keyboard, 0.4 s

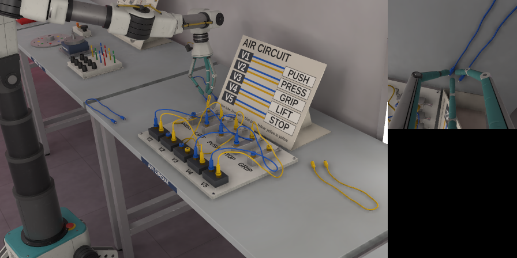R -13 867 1898, 3 99 -14, 97 0 24, 16, tips 0 -14 199, 12 7 199, -12 7 199. Base. Camera 902, -3 48 88, 100 7 0

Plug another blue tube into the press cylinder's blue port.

> f21 s1
